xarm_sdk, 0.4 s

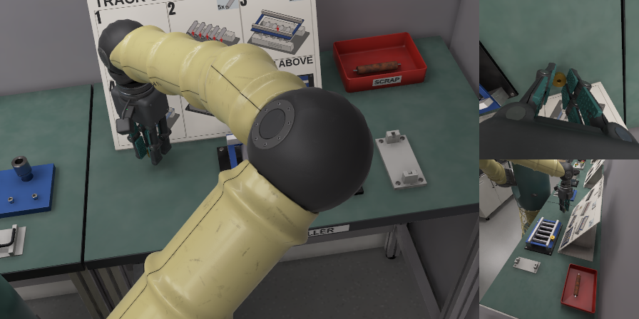R 524 178 906, 0 0 -100, -36 93 0, 22. Camera 219 -543 1700, 38 55 -74, 77 -63 -7
arm.set_servo_cartesian([524.4, 178.0, 906.2, 179.8, 0.0, -159.2])
arm.set_gripper_position(169)

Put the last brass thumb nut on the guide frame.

arm.set_servo_cartesian([529.9, 160.3, 945.1, 179.8, 0.1, -147.8])
arm.set_gripper_position(100)
